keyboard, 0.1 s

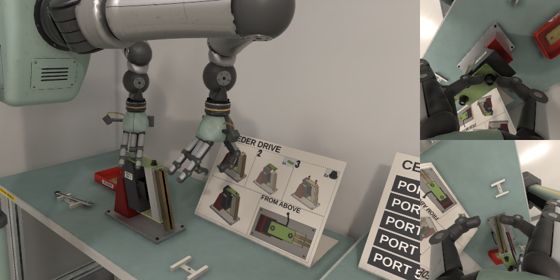R 27 335 868, 0 100 0, -86 0 -50, 30, tips 0 -25 129, 23 99 132, 0 23 131, -23 102 129. L -205 392 1111, 0 100 0, -1 0 100, 20, tips 0 20 128, 23 -103 129, 0 -18 130, -23 -99 133. Base. Camera 598, 2 28 96, 100 -6 0

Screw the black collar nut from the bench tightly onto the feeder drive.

R> x1 L> x9 thumb 0 -1 0
